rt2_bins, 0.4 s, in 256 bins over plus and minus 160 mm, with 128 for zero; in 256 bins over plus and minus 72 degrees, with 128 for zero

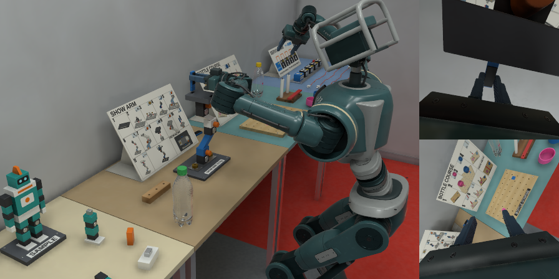R 440 -443 405, 52 -25 -82, -74 -61 -29, 58. L 617 56 379, 100 1 1, -1 100 -1, 21. Base. Camera -256 1430 861, 46 -78 -42, -86 -51 0

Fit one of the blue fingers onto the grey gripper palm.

0 128 128 128 128 128 128 122 127 129 124 128 129 128 252 128 128 128
